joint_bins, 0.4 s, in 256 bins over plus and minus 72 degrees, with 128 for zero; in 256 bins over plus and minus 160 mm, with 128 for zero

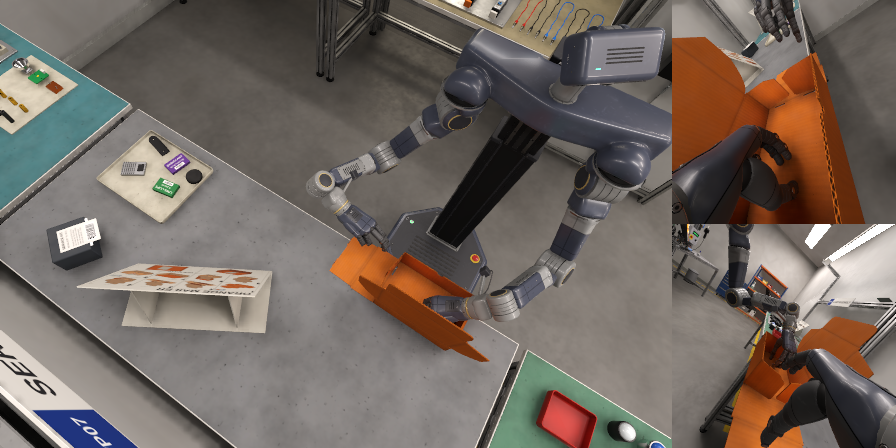R joints 54 36 -35 78 91 -107 -76, 442 -229 101, 4 49 -87, 13 86 49, 88, tips 15 -4 125, 24 98 125, 6 100 125, -10 40 66, -21 39 60. L joints 22 32 -43 86 47 -79 -40, 499 43 18, 2 -2 -100, -41 91 -3, 29, tips 15 -25 124, 24 -69 125, 6 -69 125, -10 -40 66, -22 -40 59. Torso joints 600. Base. Camera 925 -118 1183, -39 -19 -90, -55 84 5

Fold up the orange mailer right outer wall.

150 86 135 157 118 143 114 172 128 130 128 128 119 128 128 119 128 128 128 128 128 128 128 128 128 128 127 128 128 128 86 128 128 128 128 128 128 128 128 128 128 128 128 128 128 128 128 128 128 128
